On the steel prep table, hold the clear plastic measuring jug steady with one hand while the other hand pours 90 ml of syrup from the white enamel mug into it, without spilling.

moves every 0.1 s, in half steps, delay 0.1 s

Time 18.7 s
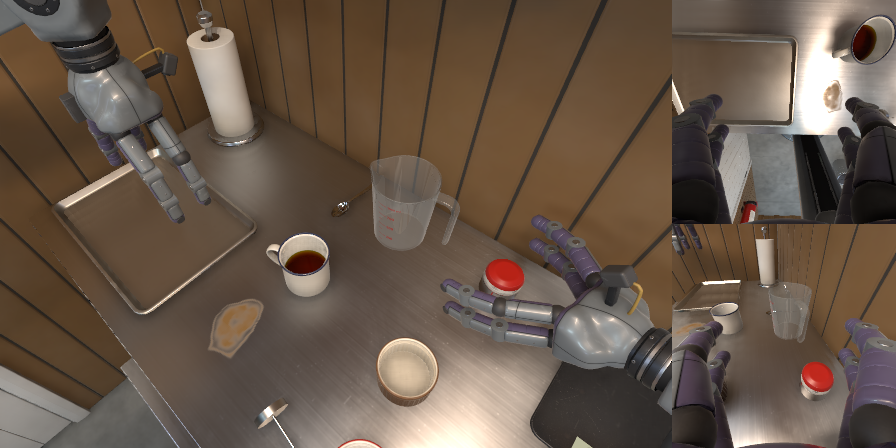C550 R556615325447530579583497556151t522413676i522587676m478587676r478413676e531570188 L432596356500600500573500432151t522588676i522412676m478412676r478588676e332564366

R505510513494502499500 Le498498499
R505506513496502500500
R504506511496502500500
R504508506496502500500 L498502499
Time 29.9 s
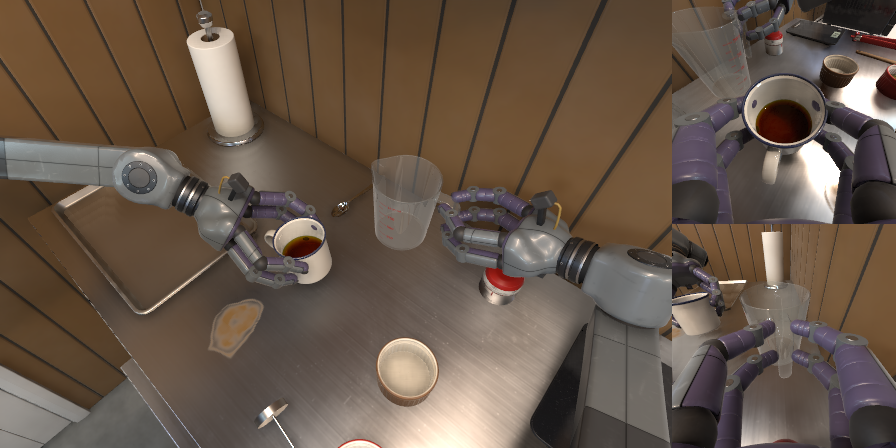C550 R548624357433528569572500570017t522481675i522517675m478519675r478483675e525579232 L484629346584550481478500402069t522544675i522456675m478456675r478545676e322583359

L502460505500496500500
L504460506500496500500
L507458508500496500500
L510456512500494500500e507480508
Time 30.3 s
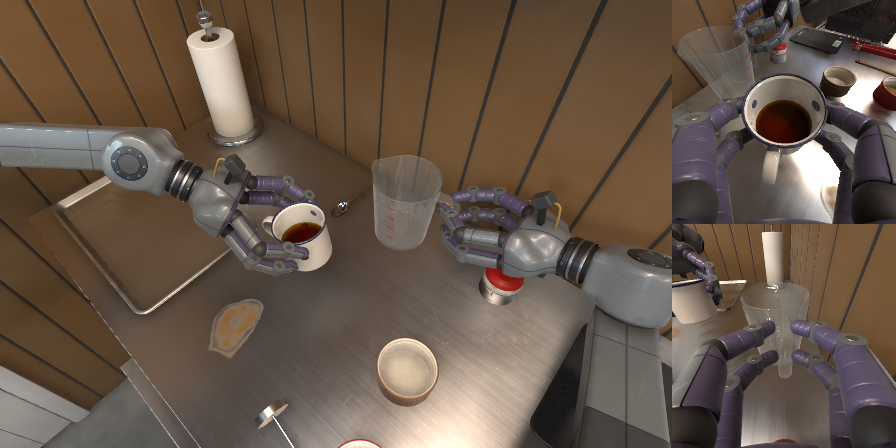C550 R548624357433528569572500570017t522481675i522517675m478519675r478483675e525579232 L484621347585550483481500402069t522544675i522456675m478456675r478545676e323580360

L510454512501494498500
L507456512500494500500
L505460513500492500500
L508462515502492501500
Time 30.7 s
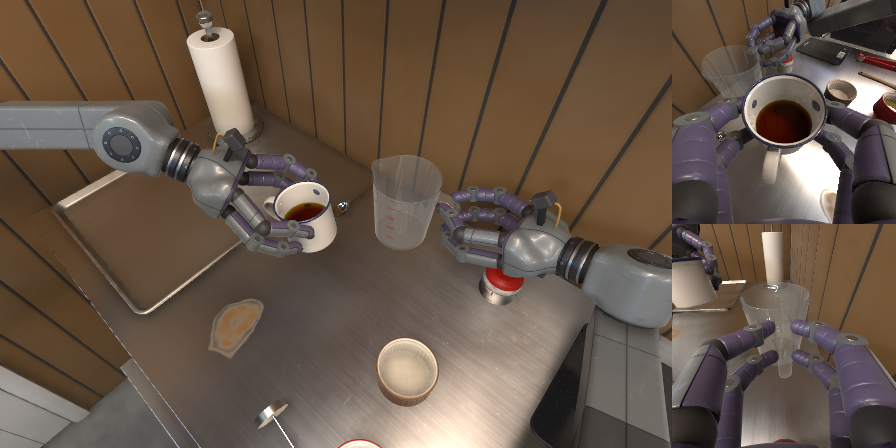C550 R548624357433528569572500570017t522481675i522517675m478519675r478483675e525579232 L487611351586550489487500401069t522544675i522456675m478456675r478545676e324576362

L513464515503494504500
L515466516505494504500
L515470519506492505500
L517472519507492508500
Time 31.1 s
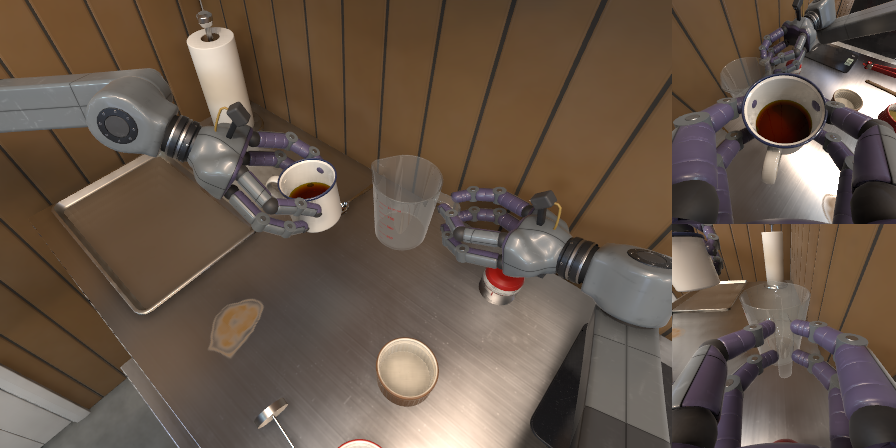C550 R548624357433528569572500570017t522481675i522517675m478519675r478483675e525579232 L489605354585553494491502400069t522544675i522456675m478456675r478545676e328574364

L519472520509492509500
L523476522511492510500
L524478525512492512500
L524480525512494512500
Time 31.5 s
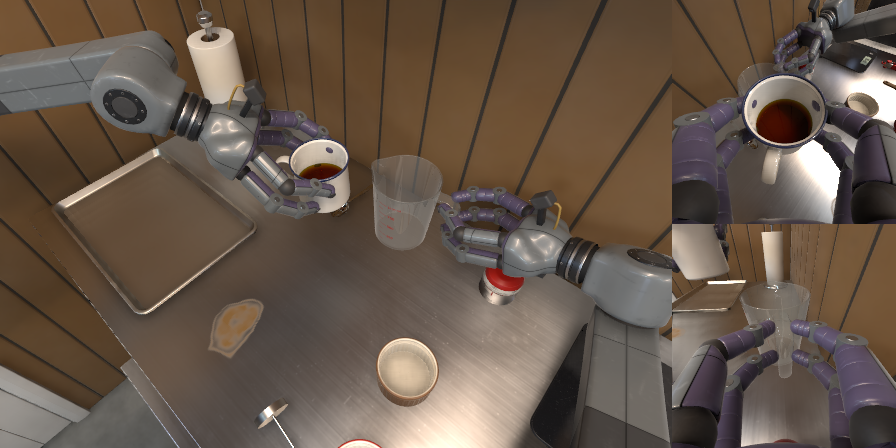C550 R548624357433528569572500569017t522481675i522517675m478519675r478483675e525579232 L495599360580560504497510401069t522544676i522456675m478456675r478545676e337572367

L525482526514494513500
L524486523514494513500
L524488523514494513500
L525490526515496514500e551478509
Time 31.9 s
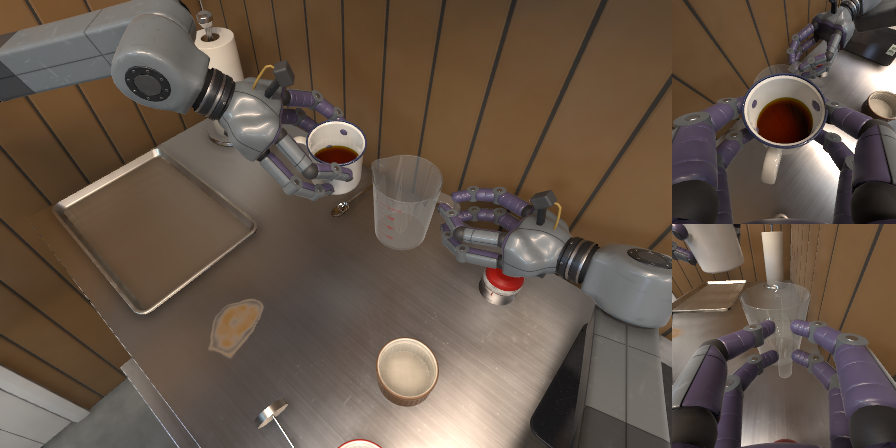C550 R548624357433528569572500569017t522481675i522517675m478519675r478483675e525579232 L500597366574566512500518402069t522544676i522456675m478456675r478545676e348570369

L525490526515496514500
L525492526515496514500
L526496524515498514500
L526498524514498513500
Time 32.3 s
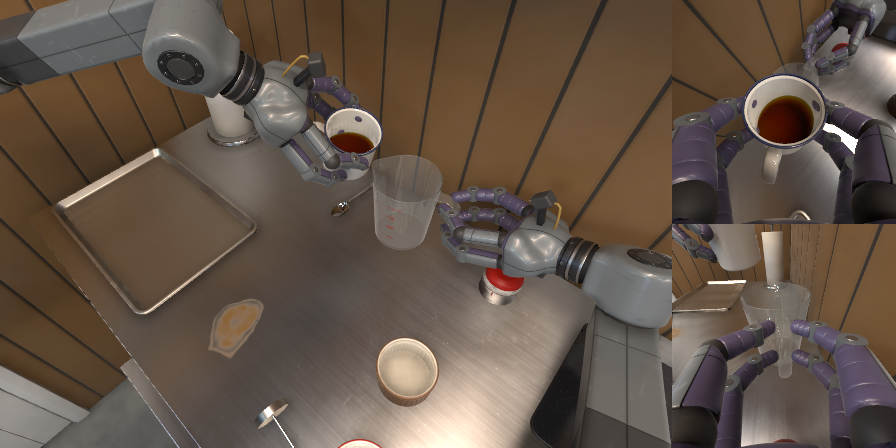C550 R548624357433528569572500569017t522481675i522517675m478519675r478483675e525579231 L505596372566572522499529404069t522544676i522456675m478456675r478545676e359565370

L524498523511498514500
L522496519512500512500
L521498517512500512500
L517498515510500512500
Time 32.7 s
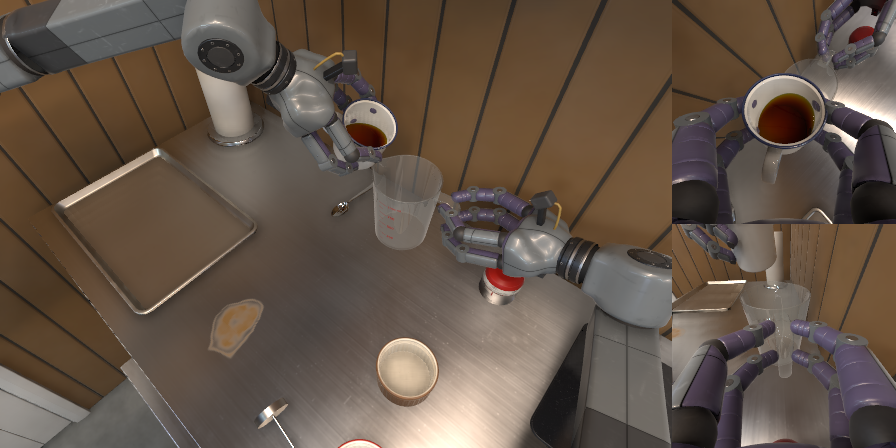C550 R548624357433528569572500569017t522481675i522517675m478519675r478483675e525579232 L511596378557577529496539408069t522544676i522456675m478456675r478545676e369562370

L516500512509500509500
L513500511508500506500
L510500507506500505500
L505500507505498504500
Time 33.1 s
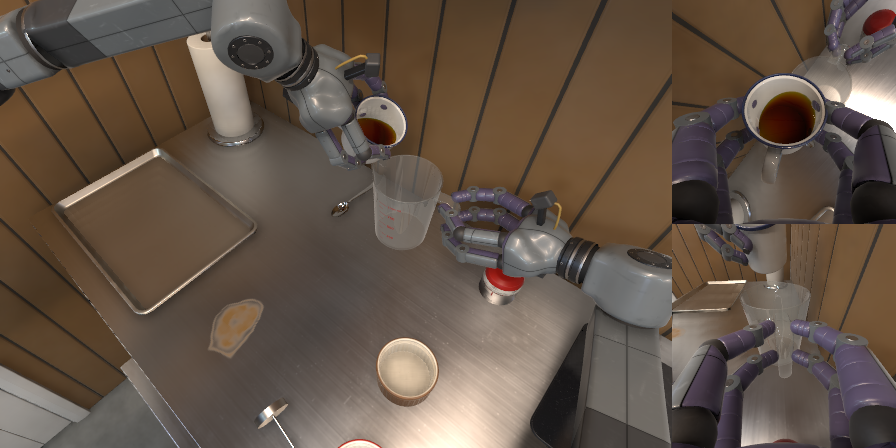C550 R548624357433528569572500569017t522481675i522517675m478519675r478483675e525579232 L514597381552578534493543410069t522544676i522456675m478456675r478545676e375561369

L503498504
L501498503502500501500
hold
hold
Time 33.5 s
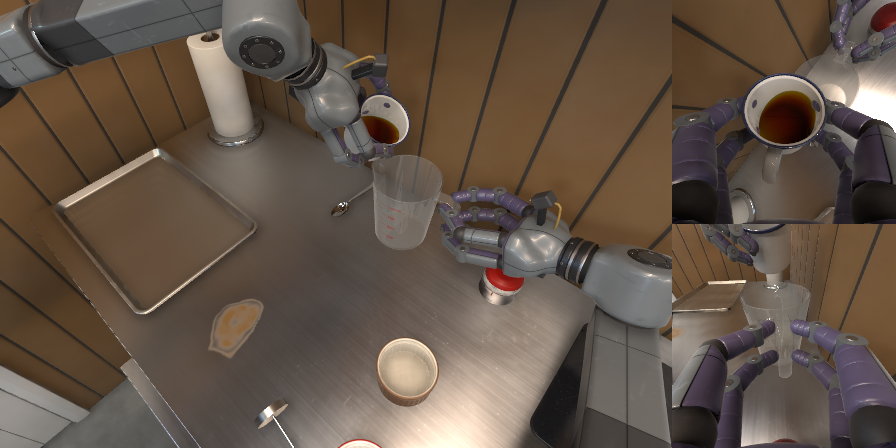C550 R548624357433528569572500569017t522481675i522517675m478519675r478483675e525579232 L515597381551578535493545411069t522544676i522456675m478456675r478545676e376560368

hold
hold
hold
L498496499
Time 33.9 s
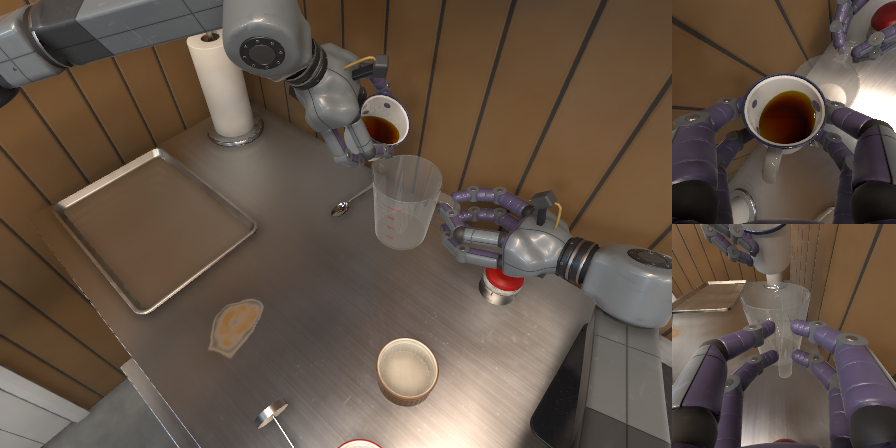C550 R548624357433528569572500569017t522481675i522517675m478519675r478483675e525579232 L515597381551578535493545411069t522544676i522456675m478456675r478545676e376560368

hold
hold
hold
L499498497501500503500
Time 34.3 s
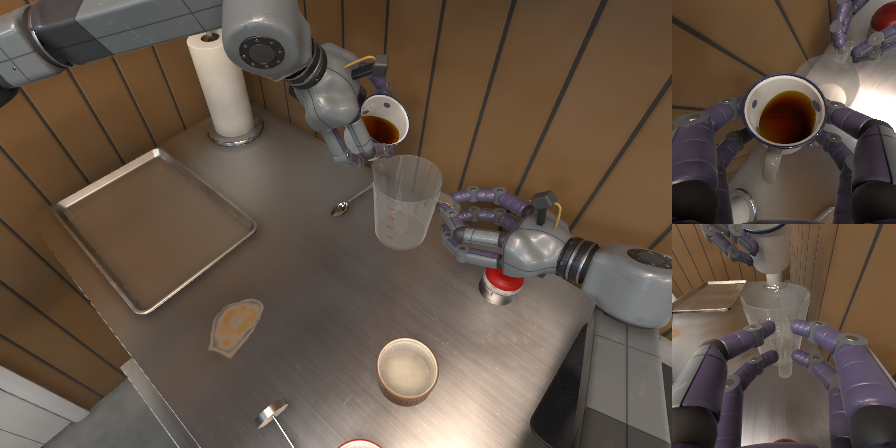C550 R548624357433528569572500569017t522481675i522517675m478519675r478483675e525579232 L515597381551578535493545411069t522544676i522456675m478456675r478545676e376560369

L501498498
L504496497502502505500
L504496497502502510500
L503496499503502512500
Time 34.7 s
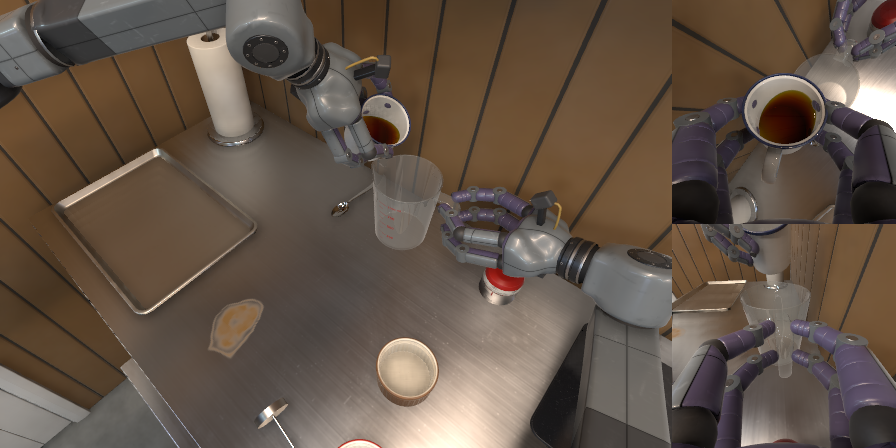C550 R548624357433528569572500569017t522481675i522517675m478519675r478483675e525579232 L515597381549580535490545411069t522544676i522456675m478456675r478545676e379559368

L504496500503502512500
L504496500503502512500
L503496499503502512500
L503496499504500511500
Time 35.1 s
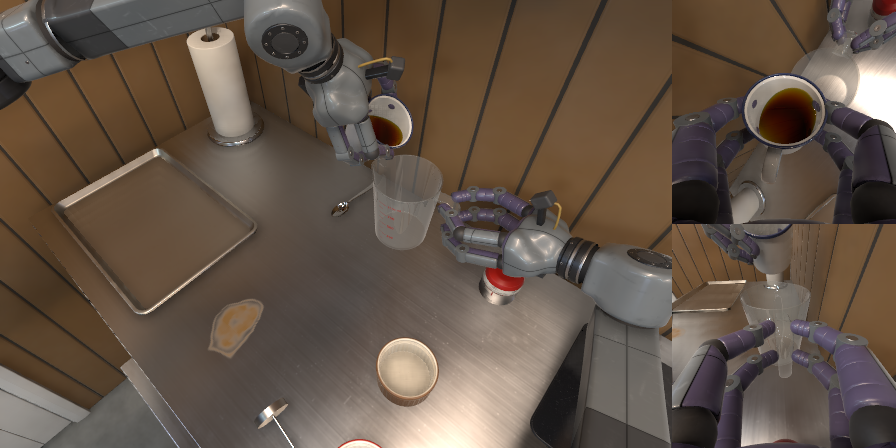C550 R548624357433528569572500569017t522481675i522517675m478519675r478483675e525579232 L516597381540584536484546412069t522544676i522456675m478456675r478545676e385557366

L503496499502500510500
L503496499501502507500
L502496501502502505500
hold
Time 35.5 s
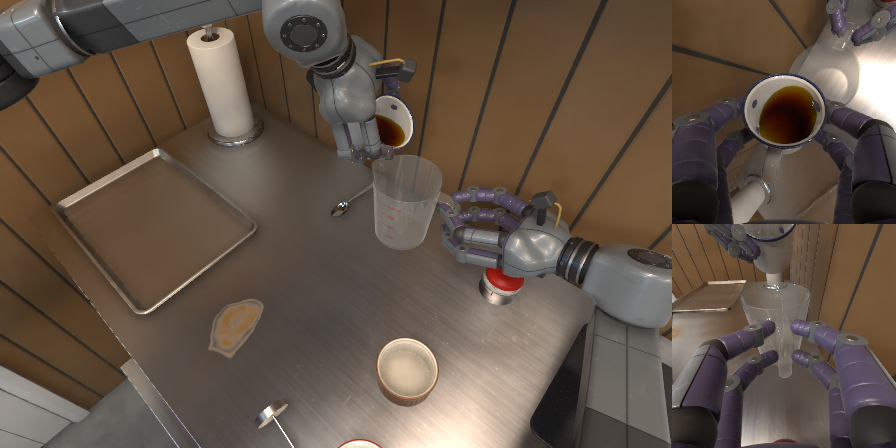C550 R548624357433528569572500569017t522481675i522517675m478519675r478483675e525579232 L517597382535586537480546413069t522544676i522456675m478456675r478545676e388555365

hold
hold
hold
hold
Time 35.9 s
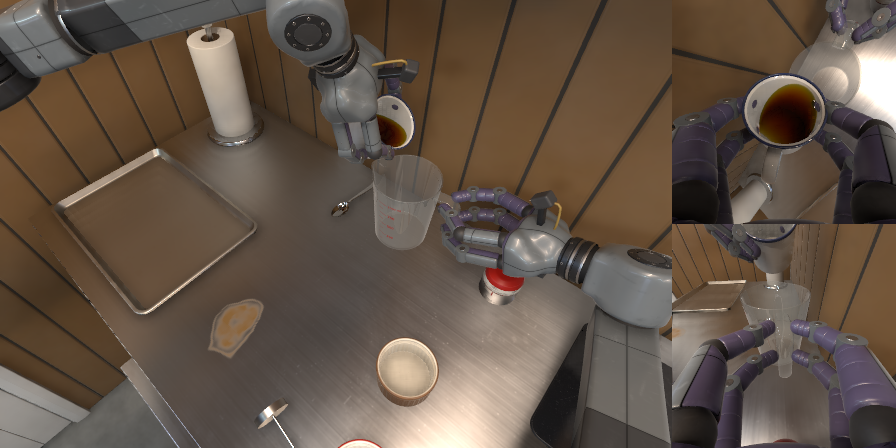C550 R548624357433528569572500569017t522481675i522517675m478519675r478483675e525579232 L517597382535586537480546413069t522544676i522456675m478456675r478545676e389555365

hold
hold
hold
hold
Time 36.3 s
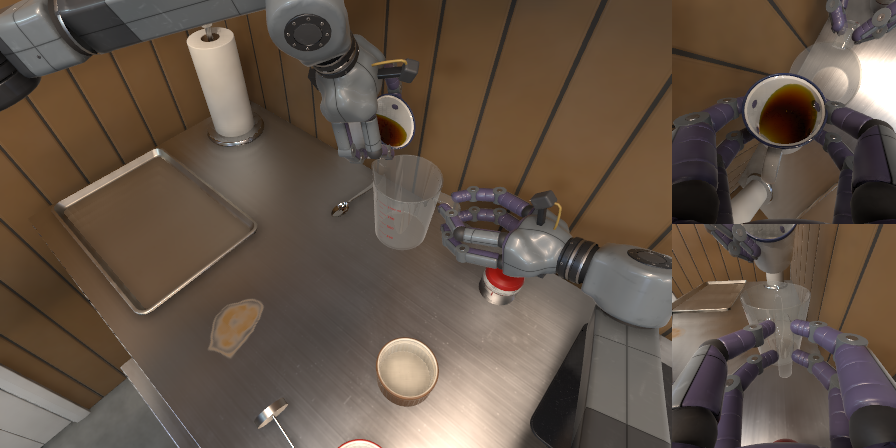C550 R548624357433528569572500569017t522481675i522517675m478519675r478483675e525579232 L517597382535586537480546413069t522544676i522456675m478456675r478545676e389555365

hold
hold
hold
hold
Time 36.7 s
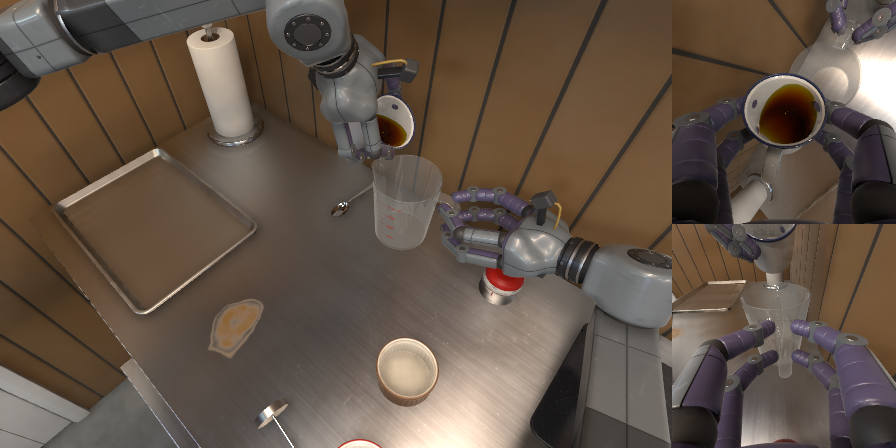C550 R548624357433528569572500569017t522481675i522517675m478519675r478483675e525579232 L517597382535586537480546413069t522544676i522456675m478456675r478545676e389555365

hold
hold
hold
hold
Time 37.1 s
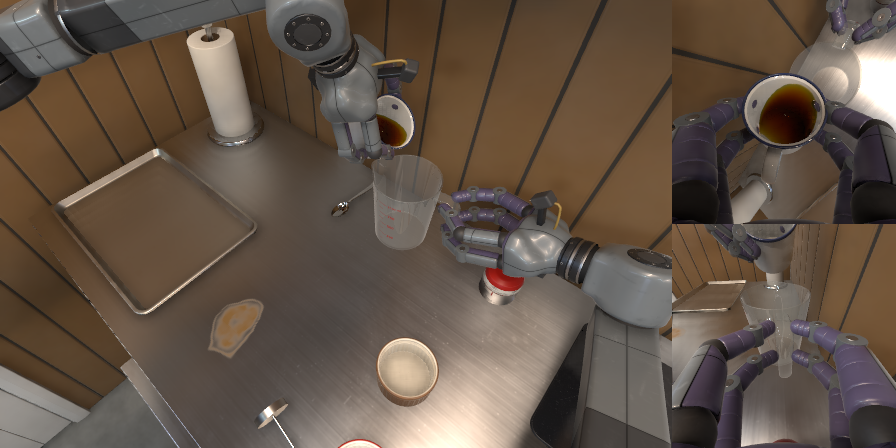C550 R548624357433528569572500569017t522481675i522517675m478519675r478483675e525579232 L517597382535586537480546413069t522544676i522456675m478456675r478545676e389555365

hold
hold
hold
hold
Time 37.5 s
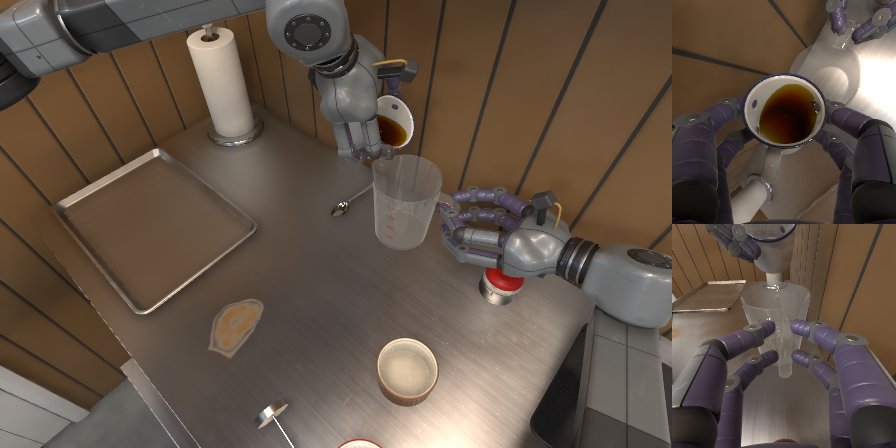C550 R548624357433528569572500569017t522481675i522517675m478519675r478483675e525579232 L517597382535586537480546413069t522544676i522456675m478456675r478545676e389555365

hold
hold
hold
hold
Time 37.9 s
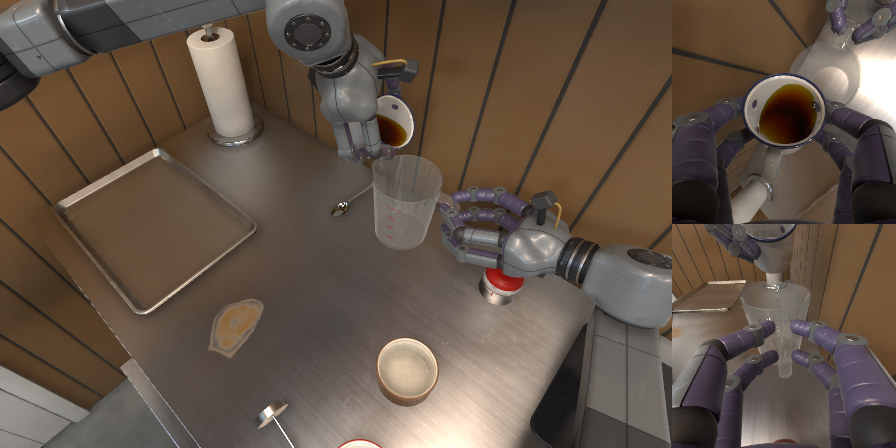C550 R548624357433528569572500569017t522481675i522517675m478519675r478483675e525579232 L517597382535586537480546413069t522544676i522456675m478456675r478545676e389555365

hold
hold
hold
L500498500502498501500
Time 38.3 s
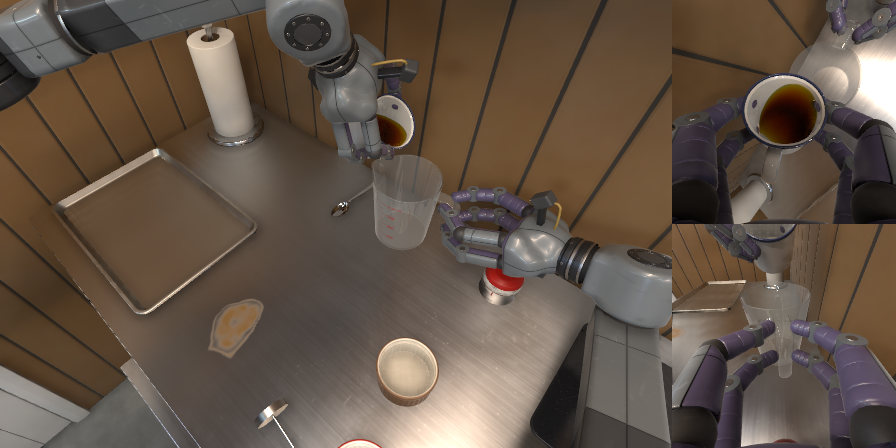C550 R548624357433528569572500569017t522481675i522517675m478519675r478483675e525579232 L517597382535586537480546413069t522544676i522456675m478456675r478545676e389555365

L499498497503498504500
L500496496504500506500
L499494497505500507500
L500496496506498505500
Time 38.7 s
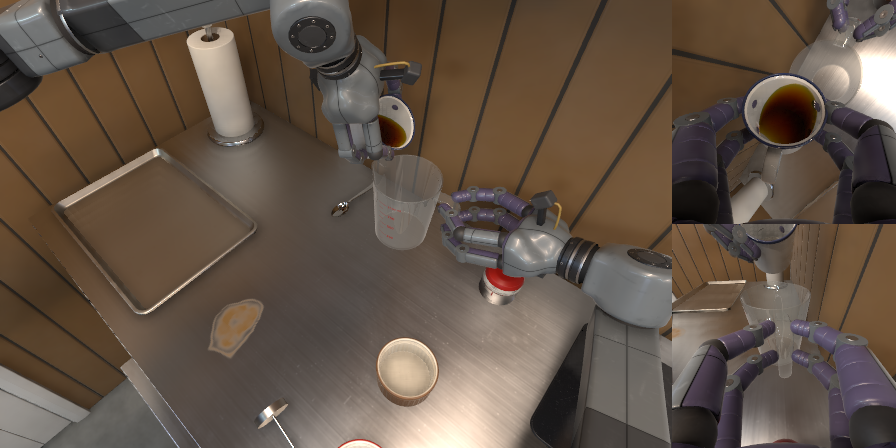C550 R548624357433528569572500569017t522481675i522517675m478519675r478483675e525579232 L517597381532586539479547414069t523544676i522456675m478456675r478545676e391554364

L500498496506498505500
L499498497505498507500
L498496499505498507500
L499496497504498506500
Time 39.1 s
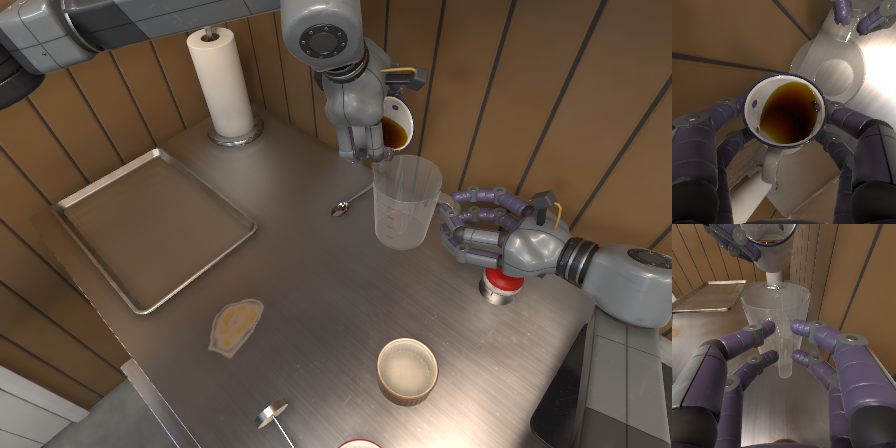C550 R548624357433528569572500569017t522481675i522517675m478519675r478483675e525579232 L517597381527586544478550416069t523544676i522456675m478456675r478545676e394552363

L499496497504498506500
L499496497506498505500
L499498497506498505500
L499498497504498506500
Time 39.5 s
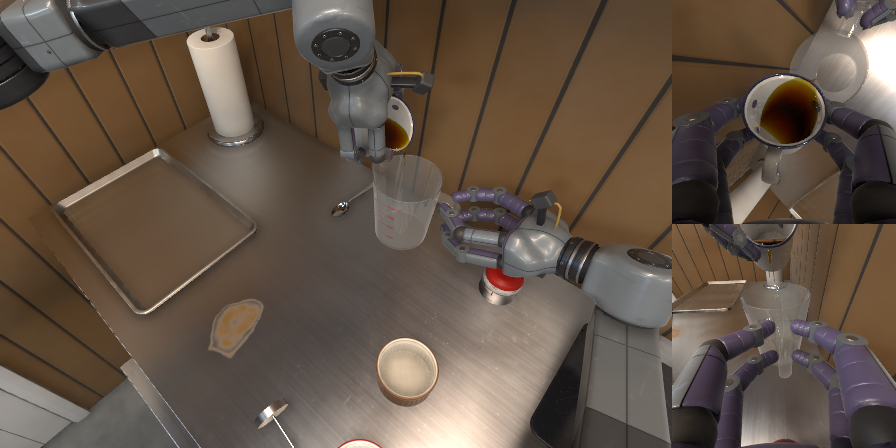C550 R548624357433528569572500569017t522481675i522517675m478519675r478483675e525579232 L517596381523585547477552418069t523544676i522456675m478456675r478545676e397551361

L501496498504498506500
L501496498505500504500
L501498498505500504500
L501498498505500504500
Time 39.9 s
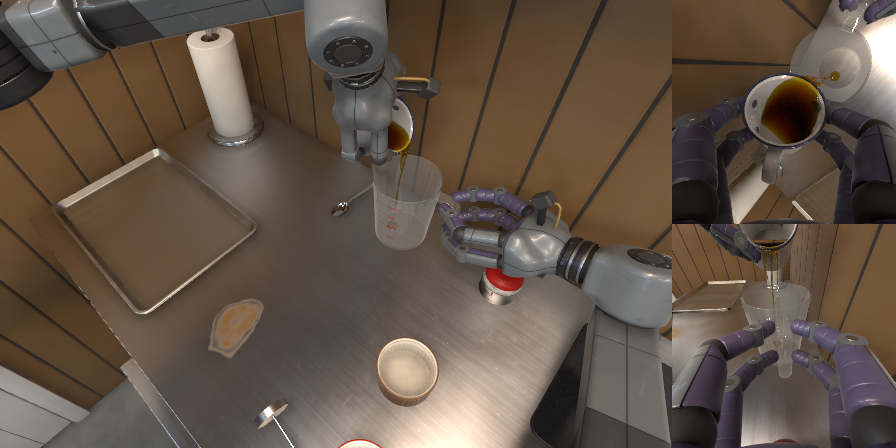C550 R548624357433528569572500569017t522481675i522517675m478519675r478483675e525579232 L517597381519584550475554419069t523544676i522456675m478456675r478545676e399550360

L501498498505500504500
L501498498505500504500
L501498498503500504500
L499498497503500504500
